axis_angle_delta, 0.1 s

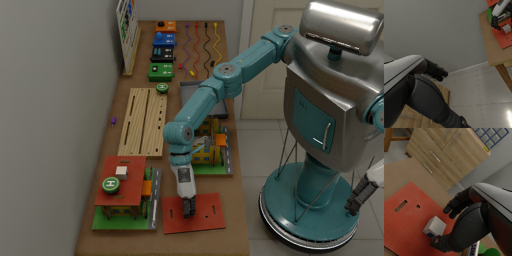R 700 63 53, 0 0 -100, 40 92 0, 48, tips 15 15 125, 21 79 126, 4 78 126. L 412 391 292, 0 0 -100, -100 0 0, 96, tips 15 12 123, 21 -106 124, 4 -106 125. Base. Camera 993 615 981, -35 -62 -70, -87 49 -1

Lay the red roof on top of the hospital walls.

right position: 0.0 0.0 -1.8; thumb: 0.0 -0.1 0.0; index: 0.0 0.0 0.0; middle: 0.0 -0.1 0.0
left position: 0.0 0.0 0.0
base: 0.0 0.0 0.0
